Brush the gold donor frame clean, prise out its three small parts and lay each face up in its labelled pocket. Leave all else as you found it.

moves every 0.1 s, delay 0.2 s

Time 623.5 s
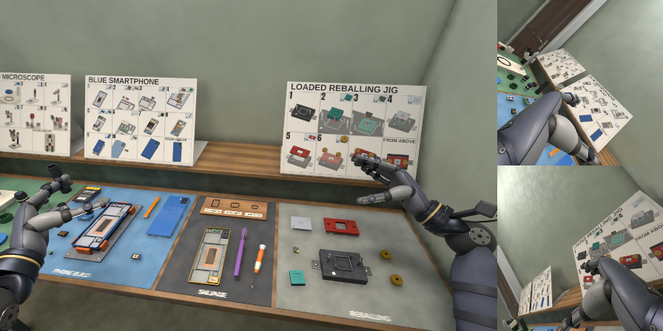C534 R568580353404506527522458588096t515488623i521606624m504606625r487607622l472604602e589628253 L413576336550499587586514451096t515512623i523394624m506394625r490460566l479461560e415633221

L504500502500502501500
L511500507500504503500e497501508
L520501512499507505500e498502514
L529500515499510507500e497502519
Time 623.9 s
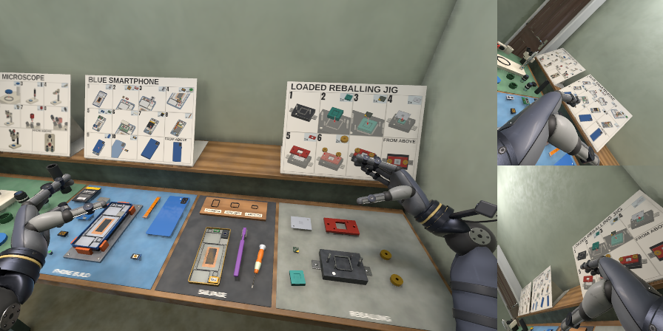C534 R568580353404506527522458588096t515488623i521606624m504606625r487607622l472604602e589628253 L413576336550499587586514451096t515512623i523394624m506394625r490460566l479461560e414632221

L537500517500513509500e494501523
L544500518500516512500e492500528
L552500518501519515500e491498532
L559499516502521518500e489496536
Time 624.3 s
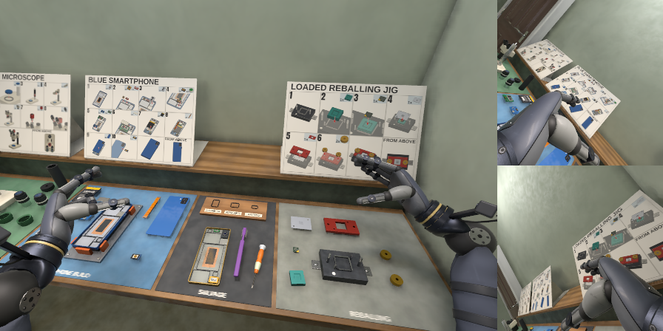C534 R568580353404506527522458588096t515488623i521606624m504606625r487607622l472604602e589628253 L424576341560505580577521440096t515512623i523394624m506394625r490460566l479461560e413634230

L563500512504522520500e488494539
L566502507506524523500e488491540
L566504502509525526500e487487542
L564507496511526527500e486483542
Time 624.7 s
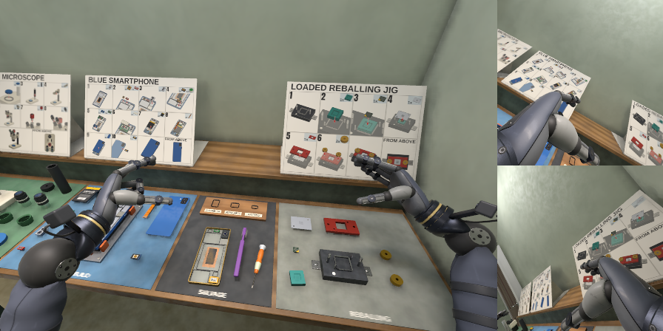C534 R568580353404506527522458588096t515488623i521606624m504606625r487607622l472604602e589628253 L452577348579523556545541420096t515512623i523394624m506394625r490460566l479461560e409632245

L560511492512527528500e486479541
L553514489514527529500e487476540
L544519487515526528500
L535523486516525527500
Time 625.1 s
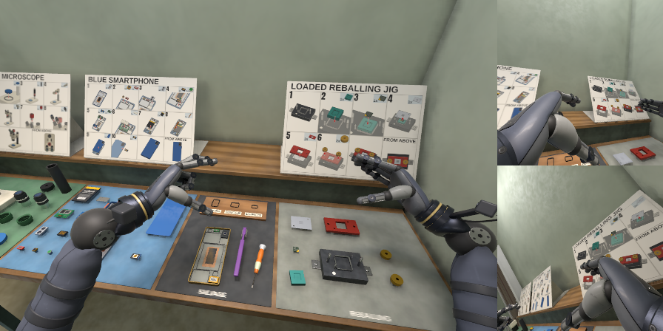C534 R568580353404506527522458588096t515488623i521606624m504606625r487607622l472604602e589628253 L481581347581550530491561421096t515512623i523394624m506394625r490460566l479461560e404625264

L526524487516525525500e486470530
L517525488515524524500e485468527
L508526491515522522500e487469523
L501525493513521519500e488471518
